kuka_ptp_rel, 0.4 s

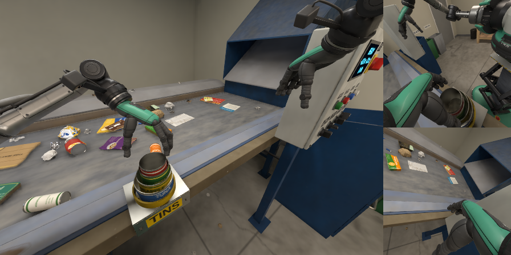R joints 111 56 -68 96 -102 94 -144, 536 -263 390, 0 0 -100, 100 0 0, 96, tips 15 -12 123, 21 106 124, 4 106 125, -13 107 122, -28 104 102. L joints 88 55 -60 102 124 -90 -24, 403 140 278, -31 -5 -95, -13 99 0, 89, tips 15 5 125, 21 -99 125, 4 -98 125, -13 -100 122, -27 -97 106. Torso joints 255. Base. Camera 144 5 503, 87 6 -50, 6 -100 -1

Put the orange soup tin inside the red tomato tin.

L: PTP_REL {A1 4.93, A2 -0.16, A3 -1.25, A4 -4.74, A5 -10.16, A6 6.56, A7 19.24}
L: GRIP(88.5)
